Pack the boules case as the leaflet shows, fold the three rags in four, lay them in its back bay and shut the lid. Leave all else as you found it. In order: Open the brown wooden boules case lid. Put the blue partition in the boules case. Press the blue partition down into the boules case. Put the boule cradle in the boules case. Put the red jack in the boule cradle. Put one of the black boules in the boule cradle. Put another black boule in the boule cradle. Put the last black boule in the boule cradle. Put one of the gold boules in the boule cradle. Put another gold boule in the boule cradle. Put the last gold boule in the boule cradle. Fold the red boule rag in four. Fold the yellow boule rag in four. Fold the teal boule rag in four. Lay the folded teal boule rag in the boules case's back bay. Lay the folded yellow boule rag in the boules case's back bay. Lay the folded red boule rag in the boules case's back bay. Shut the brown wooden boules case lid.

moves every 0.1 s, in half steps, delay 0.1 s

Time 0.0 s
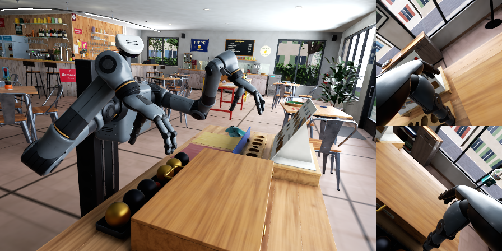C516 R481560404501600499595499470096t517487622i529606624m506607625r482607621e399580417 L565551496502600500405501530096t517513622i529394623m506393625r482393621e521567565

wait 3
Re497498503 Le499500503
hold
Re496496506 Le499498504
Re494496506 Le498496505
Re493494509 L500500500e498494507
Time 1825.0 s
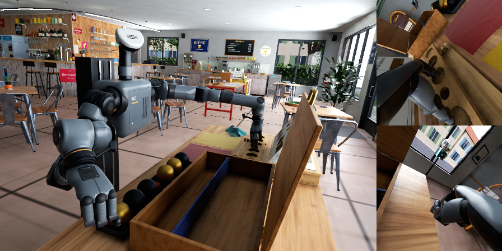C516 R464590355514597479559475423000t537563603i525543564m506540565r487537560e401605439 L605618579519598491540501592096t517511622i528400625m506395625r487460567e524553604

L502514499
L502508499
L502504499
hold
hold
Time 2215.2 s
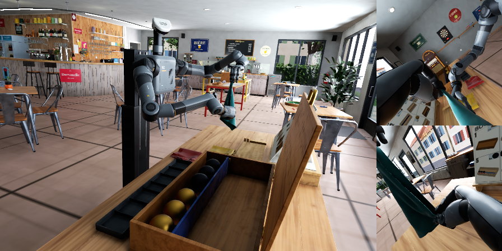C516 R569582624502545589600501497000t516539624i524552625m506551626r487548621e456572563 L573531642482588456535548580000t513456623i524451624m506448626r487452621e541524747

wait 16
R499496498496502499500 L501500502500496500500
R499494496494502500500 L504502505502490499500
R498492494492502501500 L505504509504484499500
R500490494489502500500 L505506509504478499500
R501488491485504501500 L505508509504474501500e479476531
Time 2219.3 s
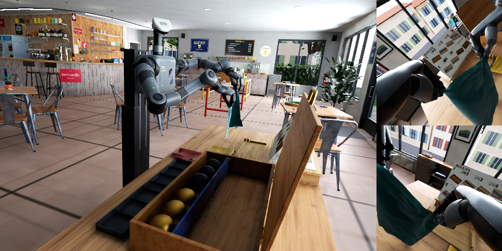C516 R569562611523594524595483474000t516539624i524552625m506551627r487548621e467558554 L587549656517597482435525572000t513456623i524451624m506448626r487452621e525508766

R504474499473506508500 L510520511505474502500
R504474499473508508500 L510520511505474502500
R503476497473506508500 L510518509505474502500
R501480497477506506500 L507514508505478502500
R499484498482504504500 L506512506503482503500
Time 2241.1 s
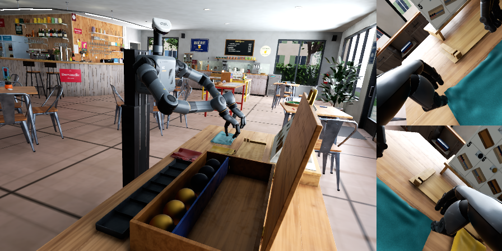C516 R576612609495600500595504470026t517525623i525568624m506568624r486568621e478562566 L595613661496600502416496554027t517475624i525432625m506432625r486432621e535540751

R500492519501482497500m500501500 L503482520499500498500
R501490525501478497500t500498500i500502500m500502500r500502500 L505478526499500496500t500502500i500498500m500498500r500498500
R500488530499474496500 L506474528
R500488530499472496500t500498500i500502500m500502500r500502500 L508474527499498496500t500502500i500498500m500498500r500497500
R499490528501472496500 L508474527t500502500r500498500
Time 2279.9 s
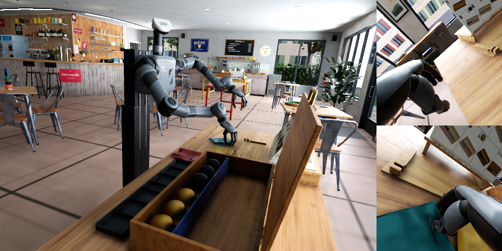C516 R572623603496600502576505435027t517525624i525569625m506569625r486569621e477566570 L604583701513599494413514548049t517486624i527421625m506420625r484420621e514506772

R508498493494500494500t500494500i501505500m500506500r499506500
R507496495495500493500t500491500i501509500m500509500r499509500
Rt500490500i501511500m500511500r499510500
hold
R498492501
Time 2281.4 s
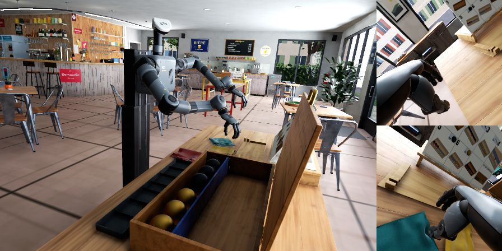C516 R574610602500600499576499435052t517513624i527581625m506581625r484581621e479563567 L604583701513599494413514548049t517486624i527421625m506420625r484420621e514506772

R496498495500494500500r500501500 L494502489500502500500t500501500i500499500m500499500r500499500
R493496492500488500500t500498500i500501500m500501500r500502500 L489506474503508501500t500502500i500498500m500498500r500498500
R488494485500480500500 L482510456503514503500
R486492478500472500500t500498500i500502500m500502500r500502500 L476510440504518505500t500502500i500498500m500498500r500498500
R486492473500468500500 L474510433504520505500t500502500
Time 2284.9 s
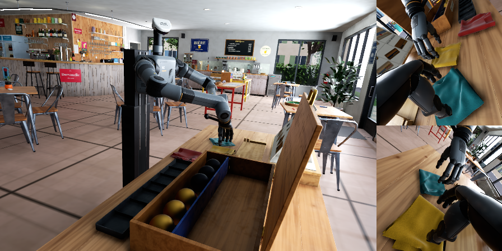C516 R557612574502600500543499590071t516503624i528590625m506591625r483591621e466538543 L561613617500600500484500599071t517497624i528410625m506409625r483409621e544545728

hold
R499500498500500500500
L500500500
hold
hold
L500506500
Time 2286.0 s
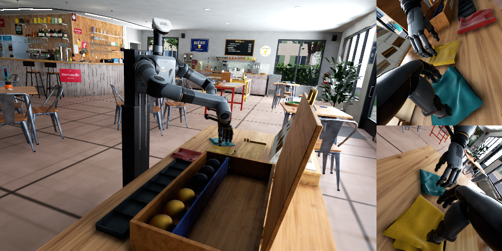C516 R557612573502600500543499590071t516503624i528590625m506591625r483591621e466538543 L561618616500600500483500598071t517497624i528410625m506409625r483409621e543548726

L500524500
L500524500498498501500
L500520500
L499516503499498498500
L501510502
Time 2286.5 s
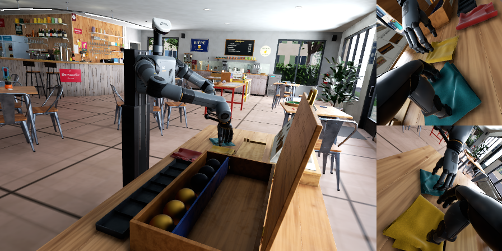C516 R557612573502600500543499590071t516503624i528590625m506591625r483591621e466538543 L561624617500600499481501598071t517497624i528410625m506409625r483409621e541551726

L501508502500498500500
hold
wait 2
Lt500498500i500503500m500503500r500502500
Lt500496500m500501500r501506500
Lt501488500i500506500m500503500
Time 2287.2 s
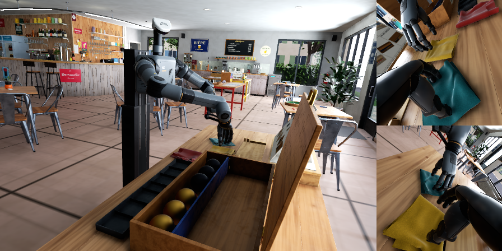C516 R557612573502600500543499590071t516503624i528590625m506591625r483591621e466538543 L561625617500600499480501598068t517496624i527412625m506411625r484412621e541552726

Lt501481499i499510500m500506499r500505500
Lt501483499i499510500m500507500r500504500
Lt500488498i499510499m500508499r501507500
Lt500494499m500507500r501508500
Lt500501500i500502500m500504500r500504500
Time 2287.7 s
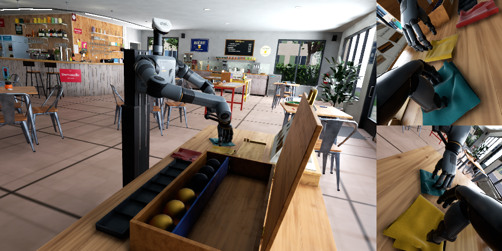C516 R557612573502600500543499590071t516503624i528590625m506591625r483591621e466538543 L561625617500600499480501598036t518475622i526425624m506420624r485421621e541552726

Lt499509502i500496501m500499501r500499500
Lt499513502i501493501m500496501r500495500
hold
Lt500506500i500496500m500498500
hold
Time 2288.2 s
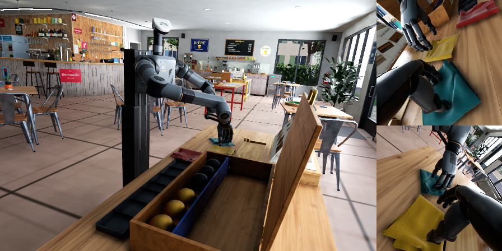C516 R557612573502600500543499590071t516503624i528590625m506591625r483591621e466538543 L561625617500600499480501598053t517488624i527419625m506418625r484418621e541552726

hold
Lt500498500i500503500m500503500r500503500
Lt500492500m500502500r501506500
Lt501485498i499507499m500504499
Lt501481497i499509499m500505499r500504500
Lt501485497i499509499m500506499r500504500
Lt500493499m500506500r501506500
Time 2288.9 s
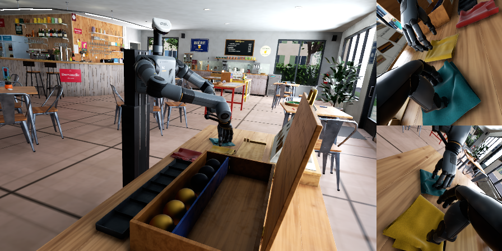C516 R557612573502600500543499590071t516503624i528590625m506591625r483591621e466538543 L561625617500600499480501598030t518471622i526427624m506423624r485424621e541552726

Li500504500m500505500r501507500
Lt500502501i500502500r501506500
Lt500501501i500502500m500503500r500505500
Lt500499500i500502500m500503500
Lt500497500i500503500m500503500r500502500
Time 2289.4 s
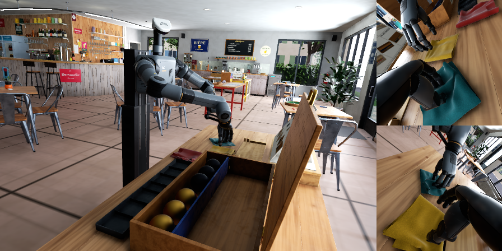C516 R557612573502600500543499590071t516503624i528590625m506591625r483591621e466538543 L561625617500600499480501598021t518468622i525433624m506430624r486434621e541552726

Lt501490498i500506499m500504500r500502500
Lt501489497i499507498m500505499r500502500
Lt501490497i499507498m500505499r500503500
Lt500493498i500505499m500505499r500503500
Li500504500r500503500
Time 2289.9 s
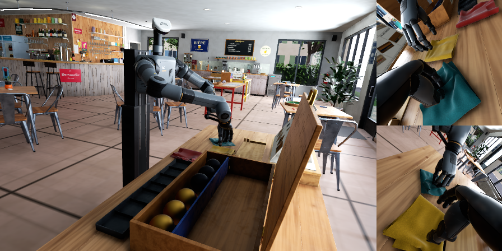C516 R557612573502600500543499590071t516503624i528590625m506591625r483591621e466538543 L561625617500600499480501598001t519457619i525441622m506437623r486437621e541552726

Lt500496499m500503500r500503500
Lt500495499i500505499m500502500r500503500
Lm500503500r500503500
Lt501494498i500506499r500503500
Lt501494498m500502500
Lt501493498i499507498m500502500r500502500
Li499507498m500502500r500502500
Lt501492497i499508498m500502500
Lm500503499r500502500
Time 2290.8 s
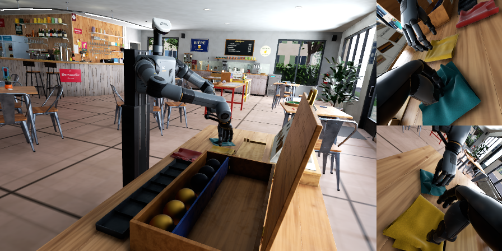C516 R557612573502600500543499590071t516503624i528590625m506591625r483591621e466538543 L561625617500600499480501598000t518456621i524442624m506443623r487445621e541552726

Lt501491496i499509497
Lm500503499r500502500
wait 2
Lt501496499i500505498m500501500r500498500
Lt500505502i500500499m500497501r499494500
Lt499512502i500496500m500495501r499492500
Lt499513503i500495501m500495501
Lr500496500
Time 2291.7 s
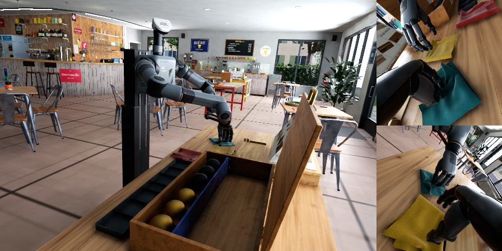C516 R557612573502600500543499590071t516503624i528590625m506591625r483591621e466538543 L561625617500600499480501598009t517465623i525439624m506439624r486439621e541552726

Li500497500m500497500r500497500
Lt500505500i500496500m500495500r500496500
Lm500496500
hold
hold
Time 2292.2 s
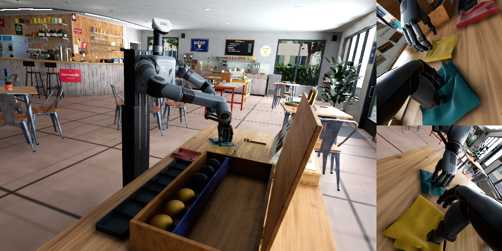C516 R557612573502600500543499590071t516503624i528590625m506591625r483591621e466538543 L561625617500600499480501598022t516473624i525434625m506434625r486434621e541552726

hold
Lt500502500i500498500m500498500r500497500
Lt500504500i500496500m500496500r500496500
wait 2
Li500498500m500498500r500498500
Lt501504500i500496500m500496500r500495500
hold
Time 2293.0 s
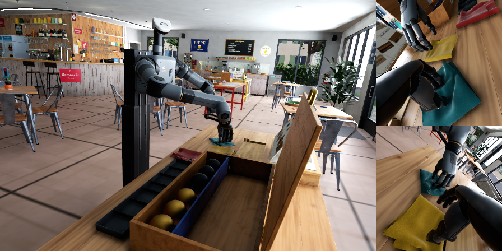C516 R557612573502600500543499590071t516503624i528590625m506591625r483591621e466538543 L561625617500600499480501598030t516476624i526430625m506430624r485430621e541552726

hold
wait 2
Lt500502500i500498500m500498500r500499499
Lt500504500i500496500m500496500r500496499
Lm500496500
Lr500498500
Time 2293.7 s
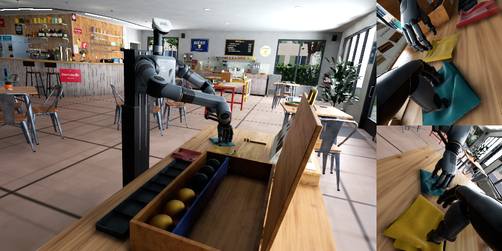C516 R557612573502600500543499590071t516503624i528590625m506591625r483591621e466538543 L561625617500600499480501598043t517483624i526423625m506423624r485422621e541552726

Li500499500
hold
Lt500502500i500498500m500498500r500498500
Lt500504500i500496500m500496500r500496500
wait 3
Lt500501500
Lt500502500i500498500m500498500r500498500
Lt500505500i500496500m500496500r500496500
Lt500504500
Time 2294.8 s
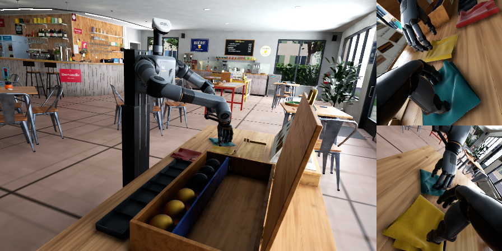C516 R557612573502600500543499590071t516503624i528590625m506591625r483591621e466538543 L561625617500600499480501598055t517489624i527418625m506417624r484417621e541552726

Li500497500
Lt500502500i500498500m500498500r500498500
Lt500504500i500495500m500495500r500496500
Lt500504500
Lm500497500
Lt500503500i500498500m500498500r500498500
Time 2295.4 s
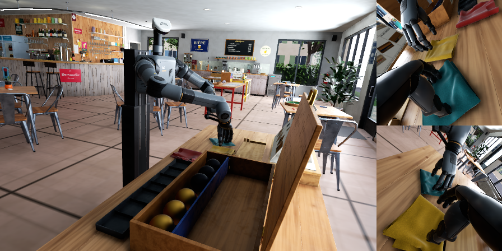C516 R557612573502600500543499590071t516503624i528590625m506591625r483591621e466538543 L561625617500600499480501598068t517495624i527411625m506411624r484411621e541552726

Lt500505500i500496500m500496500r500495500
hold
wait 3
L500502500
L500506500
L500508500m500499500
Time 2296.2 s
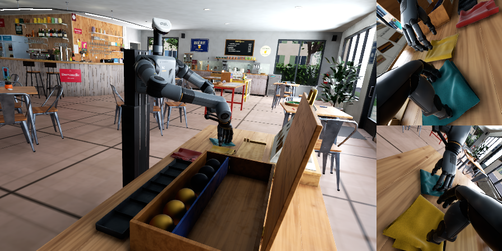C516 R557612573502600500543499590071t516503624i528590625m506591625r483591621e466538543 L561625617500600499480501598076t517500624i528407625m506408624r483407621e541552726

L498508501
hold
Lm500498501
hold
R500500500 Lt500499500
Lt500498500i500502500m500500501r500502500
Lt500496500m500501500r501507500
Lt500489501i500506501m500504500
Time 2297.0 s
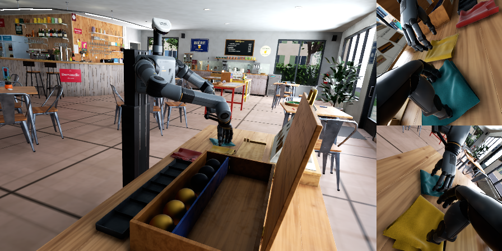C516 R557612574502600500543499590071t516503624i528590625m506591625r483591621e466538543 L561625617501600498480502598074t517499624i528408625m506408625r483408621e541552726

Lt501482500i499510500m500506499r500505500
Lt501483500i499510500m500507500r500503500
Lt501485499i499510500m500507500r500504500
Li499508499m500508500r501508500
Lt500495499r501508500
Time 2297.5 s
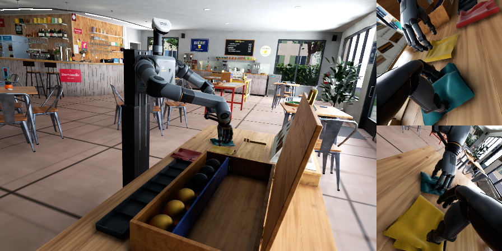C516 R557612574502600500543499590071t516503624i528590625m506591625r483591621e466538543 L561625616501600498480502598047t517481624i527419625m506417624r484416621e541552726

Lt500501499i500502499m500503500r500504500
Lt500508500i500496500m500497500r500497500
Lt500512501i501493501m500494501r499493500
Lt500512501m500494501
Lt500510500i501494500m500495501
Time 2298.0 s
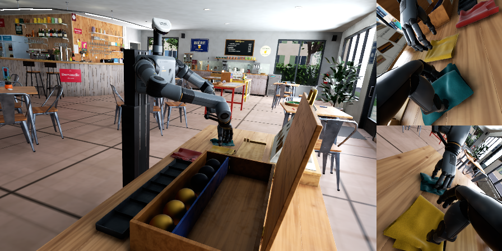C516 R557612574502600500543499590071t516503624i528590625m506591625r483591621e466538543 L561625616501600498480502598052t517486624i527418625m506418624r484417621e541552726

Lt500507500m500496501
hold
Lt500498500i500502500m500501500r500502500
Lt500492500i500504500r501506500
Lt501485499i499508500m500504500
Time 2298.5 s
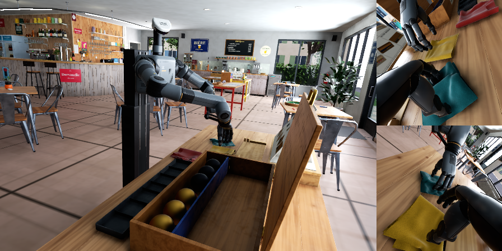C516 R557612574502600500543499590071t516503624i528590625m506591625r483591621e466538543 L561625617501600498480502598060t517492624i527415624m506416624r484418621e541552726

Lt501479498i499511500m500505500
Lt501482497i499511499m500507499r500503500
Lt501487498i499510499m500508499r501506500
Lt500494499i499508499m500507500r501508500
Lt500499501m500505501r501508500
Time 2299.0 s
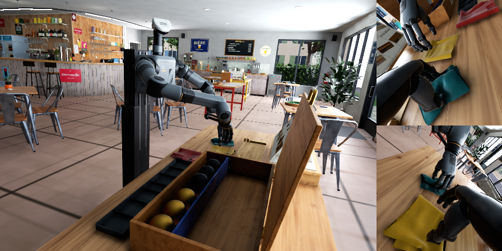C516 R557612573502600500543499590071t516503624i528590625m506591625r483591621e466538543 L561625616501600498480502598026t518470621i526429624m506426623r485426621e541552726

Lt500499501i500504500m500504501r501506500
Lt500500501m500504500r500505500
Lt500501500r500504500
Lt499502500r500504500
Lt499503501
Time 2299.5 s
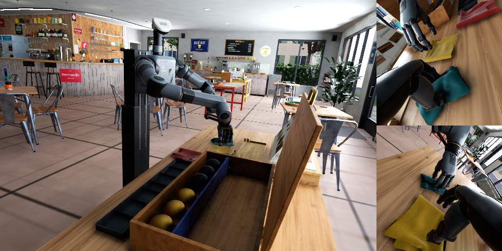C516 R557612573502600500543499590071t516503624i528590625m506591625r483591621e466538543 L561625616501600498480502598023t517471622i525432624m506431624r486435621e541552726

Lt499504501i500500501
hold
Lm500501501r500501500
hold
Lr500501500
Lt500499500i500501500m500501500r500501500
Lt501495499i500504499m500503499
Lt501489498i499507499m500504499r500501500
Lt501488497i499507498m500504499
Lt501490498i499506499m500504500r500502500
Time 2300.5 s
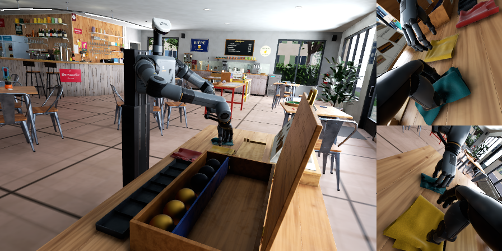C516 R557612573502600500543499590071t516503624i528590625m506591625r483591621e466538543 L561625616501600498480502598012t518465621i525437624m506435624r486437621e541552726

Lt501493498i500505498r500502500
Lt500495499i500505499m500503500r500503500
Lm500503499r500503500
Lt500495499i500504500
Li500505499m500503499r500502500
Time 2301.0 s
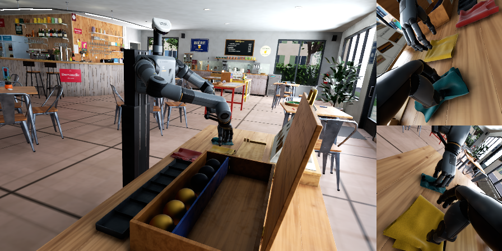C516 R557612573502600500543499590071t516503624i528590625m506591625r483591621e466538543 L561626616501600499480502598004t518460621i525440623m506439623r486441621e541552726

Lm500503500
Lt501494498m500504500r500502500
Li500505499
Lt501493498i500506499
Lm500503499r500501500
Lm500504499r500502500
Lt500492498i499506498
hold
L499502503i499507498m500504499r500501500
L498498501t501491497r500501500
L500490500
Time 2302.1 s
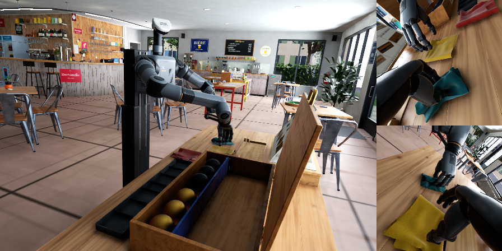C516 R557612573502600500543499590071t516503624i528590625m506591625r483591621e466538543 L561625617500600499480501598003t518460622i525442624m506441624r487445621e541552726

L500482500i499508497m500505498r500501500
L501476502t501490496r500501500
L501474502
L500474500
L500476500t501490497
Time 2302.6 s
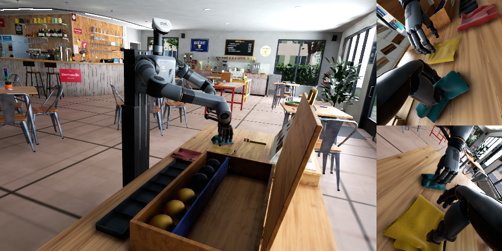C516 R557612574502600500543499590071t516503624i528590625m506591625r483591621e466538543 L561619617500600499480501598002t518460622i525442624m506442624r487446621e542550727

L500476500
L500476500
L500478500
L497480499r500501500e507484502
L499484498
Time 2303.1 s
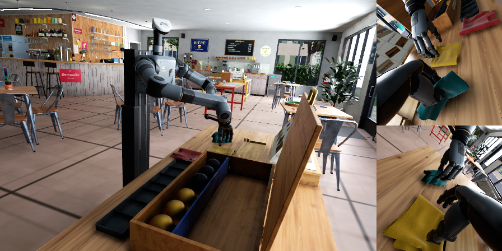C516 R557612573502600500543499590071t516503624i528590625m506591625r483591621e466538543 L561613617500600499480501598002t518460622i525442624m506442624r487446621e543546728

L502488499
hold
L501496502
hold
hold
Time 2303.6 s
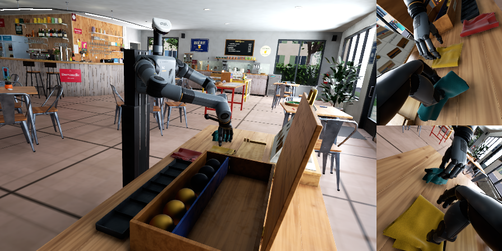C516 R557612573502600500543499590071t516503624i528590625m506591625r483591621e466538543 L561612617500600499480501598002t518460622i525442624m506442624r487447621e544545728

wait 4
R501506502t500499500i500502500m500502500r500501500
R501514502500502500500t500497500i500503500m500503500r500502500
R499522503500504500500
R497526503500506500500t501497500i500502500m500503500r500503500
R498528505500506500500i500502500
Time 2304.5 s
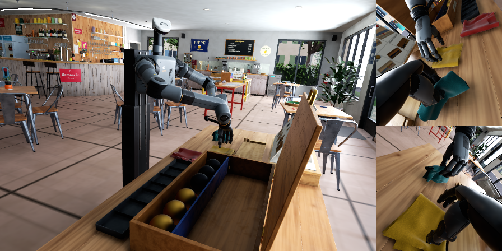C516 R557616574501600500545499589078t516499624i528593625m506594625r483594621e466540543 L561612617500600499480501598002t518460622i525442624m506442624r487447621e544545728

R499528503500506500500
R498526501
R498526501
R498522501
R498518501
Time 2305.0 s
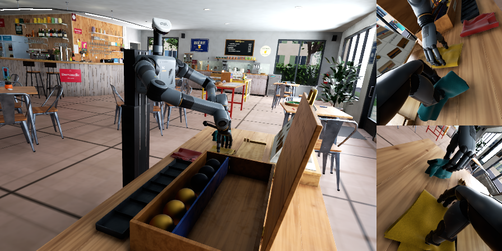C516 R557623574501600500548499588080t517498624i528595625m506595625r483595621e466543545 L561612617500600499480501598002t518460622i525442624m506442624r487447621e544545728

R498512501
R498508501
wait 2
Rt500503500i500498500m500498500r500498500
Rt500506500i500497500r501494500
Rt500512501i500493501m500496500
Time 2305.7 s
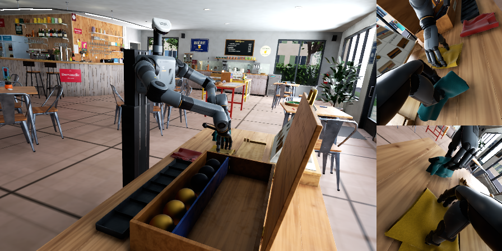C516 R557624574502600501548498588078t517499624i528594625m506594624r483594621e466544545 L561612617500600499480501598002t518460622i525442624m506442624r487447621e544545728

Rt500517500i499490500m500494500r500495500
Rm500494500r500496500
Rt501513499i499492500m500494500r500495500
Ri500494500m500493500r501492500
Rt500504500r501494500
